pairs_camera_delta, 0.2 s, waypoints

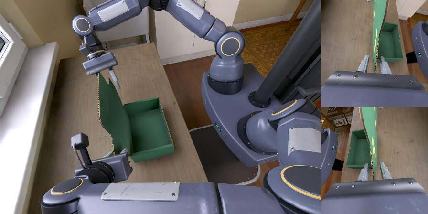R -182 -72 621, 36 89 26, -92 38 -2, 33. L -121 136 466, 5 -8 100, 97 -24 -7, 33. Base. Camera 612, -5 -59 -81

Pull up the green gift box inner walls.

R: position x=-12 y=-34 z=-12 rotation rx=+0.0 ry=-0.6 rz=-0.1 | L: position x=-2 y=-1 z=-36 rotation rx=+0.0 ry=+0.3 rz=+0.4 | base forward=+0 left=+1 turn_left=+0.0
